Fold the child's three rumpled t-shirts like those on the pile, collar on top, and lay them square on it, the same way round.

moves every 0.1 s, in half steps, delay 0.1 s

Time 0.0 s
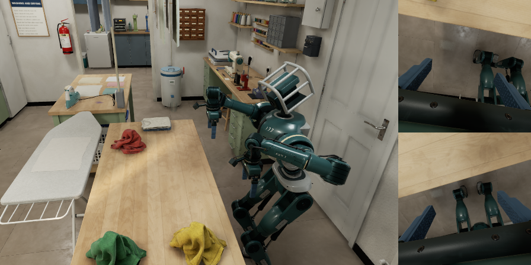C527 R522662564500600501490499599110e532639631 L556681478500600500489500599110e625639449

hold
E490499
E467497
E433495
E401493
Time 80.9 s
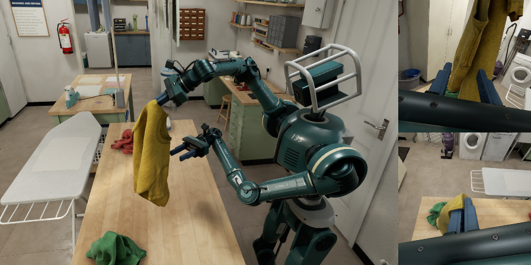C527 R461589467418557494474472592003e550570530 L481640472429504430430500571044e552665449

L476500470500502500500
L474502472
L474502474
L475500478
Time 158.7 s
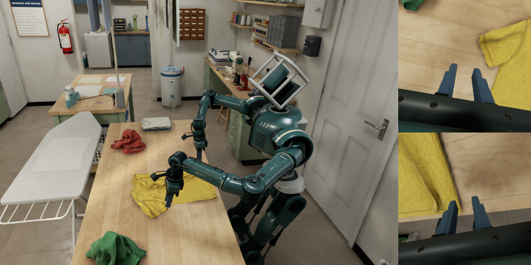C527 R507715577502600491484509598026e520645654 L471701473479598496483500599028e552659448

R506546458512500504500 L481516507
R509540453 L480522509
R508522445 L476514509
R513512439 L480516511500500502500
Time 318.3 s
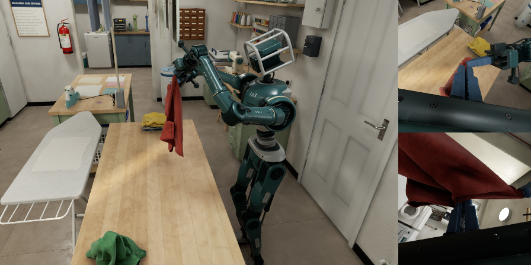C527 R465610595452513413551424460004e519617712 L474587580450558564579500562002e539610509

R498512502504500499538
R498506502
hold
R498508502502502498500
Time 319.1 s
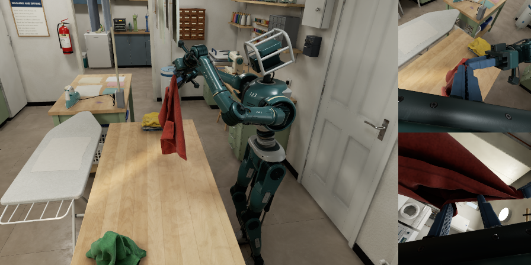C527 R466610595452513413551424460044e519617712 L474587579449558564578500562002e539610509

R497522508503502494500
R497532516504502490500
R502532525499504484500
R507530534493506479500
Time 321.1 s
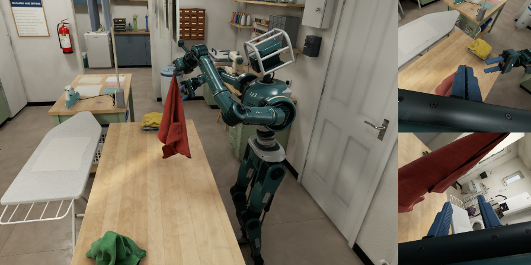C527 R475634622454513412464407505045e542630733 L474587579449557564578500562002e540610509

R504526515481504469500
R504526513483502469500
R504524513483502469500
R504524513483504469500
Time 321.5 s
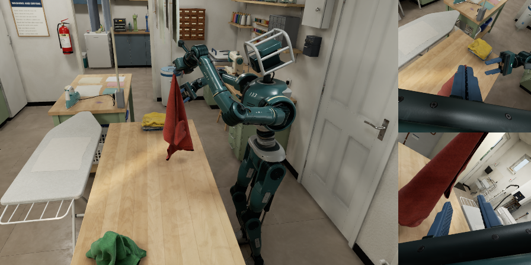C527 R476639625455512411443420517045e545633735 L474587579449557564578500562002e540610509

R504524511481504469500
R504524511481502469500
R502526511483502469500
R503526509483502469500
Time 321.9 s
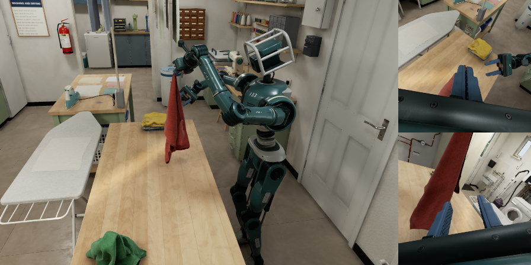C527 R477645628456511411427438529045e548637736 L474587579449557564578500562002e540610509

R503526507483504469500
R503524507483504469500
R501524506481504469500e508524499
R499526508481502469500
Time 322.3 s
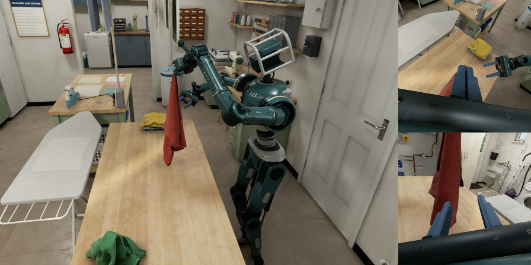C527 R478650629457510411416461537045e550640736 L474587579449557564578500562002e540610509

R499526506481502467500
R500522502483502469500e507522497
R500518502486502473500
R500516502489502480500e507522497
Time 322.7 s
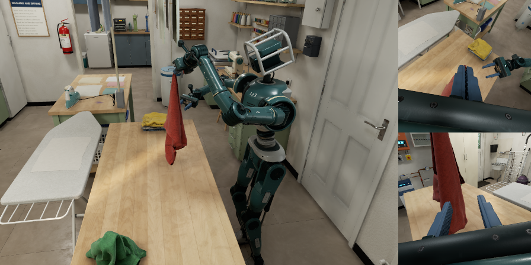C527 R478655630457508410410488542045e551645736 L474586579449557564578500562002e540610509

R502512500492502487500
R502510498495502491500
hold
hold
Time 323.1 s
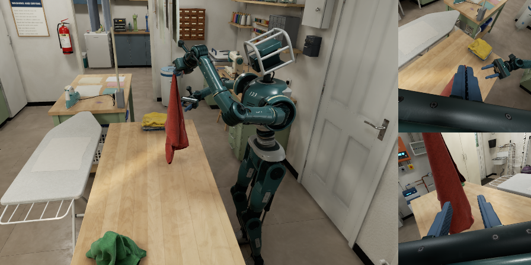C527 R478658630457508410410501544045e552648736 L474587579449557564578500562002e540610508

hold
hold
hold
hold
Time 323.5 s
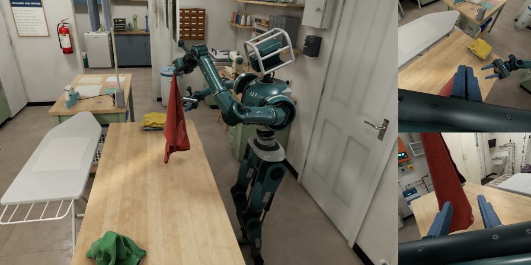C527 R478658630457508410410501544045e552648736 L474587579449557564578500562002e540610508

hold
hold
hold
hold
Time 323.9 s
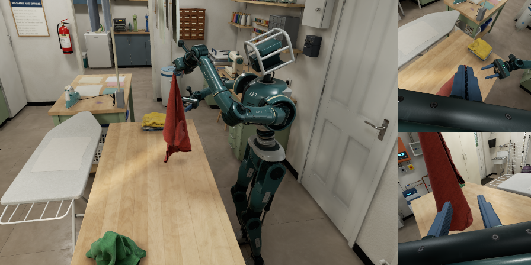C527 R478658630457508410410501544045e552648736 L474587579449557564578500562002e540610508

hold
hold
hold
hold
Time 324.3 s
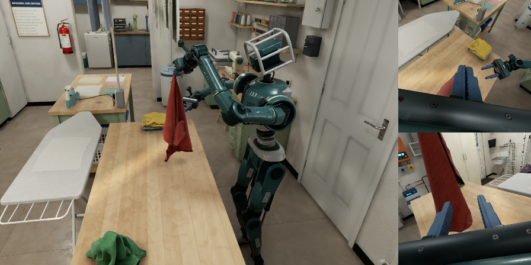C527 R478658630457508410410501544045e552648736 L474587579449557564578500562002e540610508

hold
hold
hold
hold
hold
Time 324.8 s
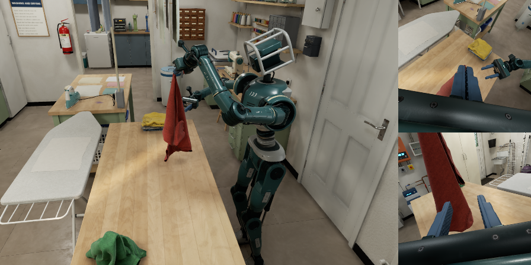C527 R478658630457508410410501544045e552648736 L474587579449557564578500562002e540610508

hold
hold
hold
hold
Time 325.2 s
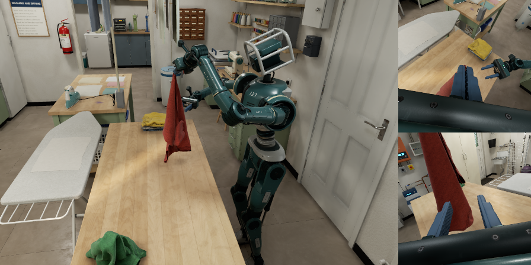C527 R478658630457508410410501544045e552648736 L474587579449557564578500562002e540610508

hold
hold
hold
hold
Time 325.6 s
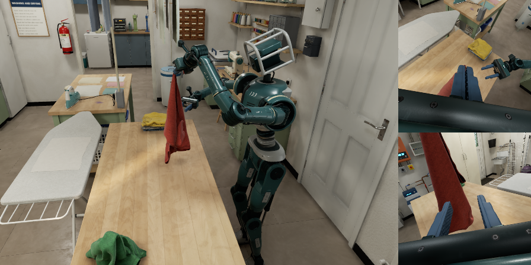C527 R478658630457508410410501544045e552648736 L474587579449557564578500562002e540610508

hold
hold
hold
hold
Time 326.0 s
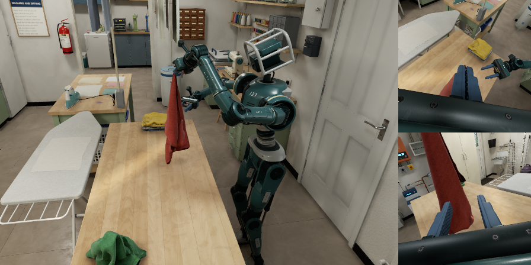C527 R478658630457508410410501544045e552648736 L474587579449557564578500562002e540610508

hold
hold
hold
hold
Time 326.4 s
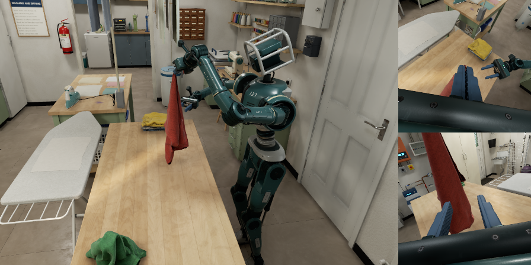C527 R478658630457508410410501544045e552648736 L474587579449557564578500562002e540610508

hold
hold
hold
hold
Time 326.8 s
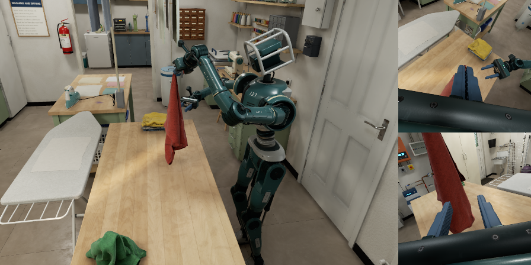C527 R478658630457508410410501544045e552648736 L474587579449557564578500562002e540610508

hold
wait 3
L500500500500502502500
L500500500497504504500
L500500502495508507500
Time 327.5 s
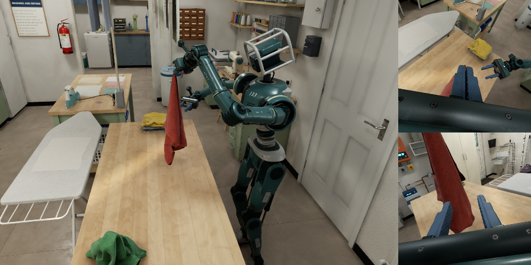C527 R478658630457508410410501544045e552648736 L474587579449557564579501562002e540610508

L500500502492512511500
L500500500490518515500
L500500500489520518500
L500498500487522520500
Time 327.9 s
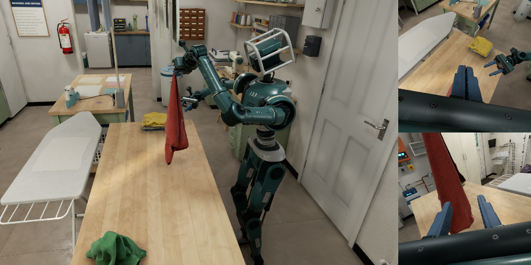C527 R478658630457508410410501544045e552648736 L474587579451557566585514551002e539611509

L500498500487522520500
L500498500487522520500
L498500500487522520500
L498500500487522520500
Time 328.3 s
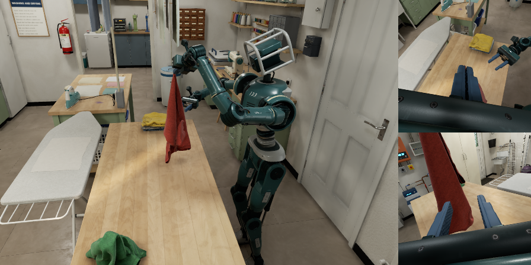C527 R478658630457508410410501544045e552648736 L474586579453556568588529537002e538612510

L500500500487522520500
L500498500487522520500
L500498500487522520500
L502500500487522520500
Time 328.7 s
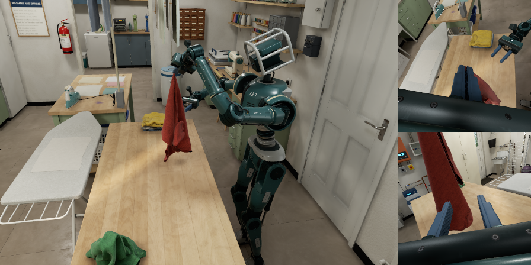C527 R478658630457508410410501544045e552648736 L474586579456557570587545518002e537612511

L502500500487522520500
L500500500487522520500
L500500500487522520500
L500498500487522520500
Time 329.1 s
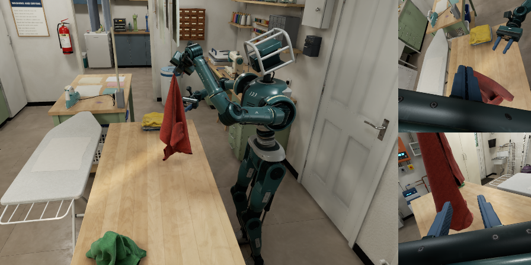C527 R478658630457508410410501544045e552648736 L474586579459558571581559499002e537612512

L500498500489522520500
L500498500487522520500
L498500498487520520500
L500500498487520520500
